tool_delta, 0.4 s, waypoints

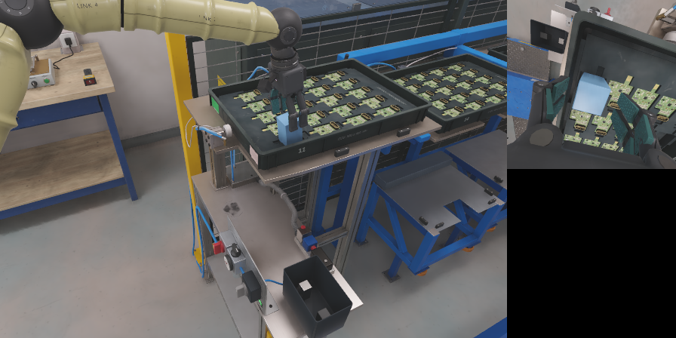R 94 480 788, 14 99 7, -43 0 90, 82. Camera 1007, 0 64 76, 100 0 0

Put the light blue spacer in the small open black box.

R501499505499499500500
